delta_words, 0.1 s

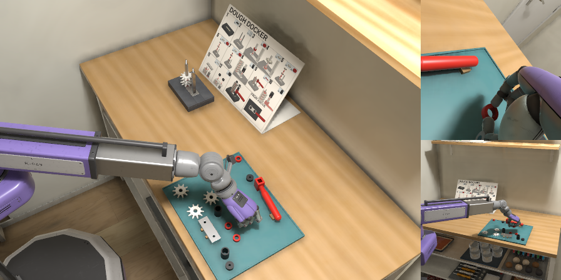R 104 1131 609, 0 100 0, 84 0 -55, 2, tips 18 31 104, 18 63 105, 7 33 76, -8 29 69, -17 31 61. Base. Camera 1172, 0 78 63, 100 0 0

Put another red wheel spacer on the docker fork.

R left 8 up 17 away 20 ccw 4 tipleft 1 close 2t500502499i501497499m500500500r500500499l500500501
